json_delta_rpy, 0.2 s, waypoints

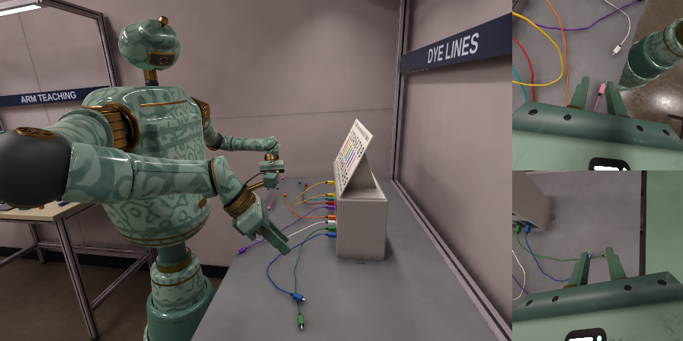R 447 -236 205, 60 16 -78, 26 -97 0, 30. L 306 382 108, 11 -61 -79, -99 -17 0, 30. Base. Camera 538 -751 528, -25 93 -28, 97 24 -8

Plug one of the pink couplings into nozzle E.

{"right": {"position": {"x": 0.1, "y": 0.0, "z": -0.3}}, "left": {"position": {"x": -17.8, "y": 6.8, "z": -27.3}, "rotation": {"roll": 0.3, "pitch": 0.4, "yaw": -7.5}}, "base": {"forward": 0.0, "left": -0.2, "turn_left": 0.0}}
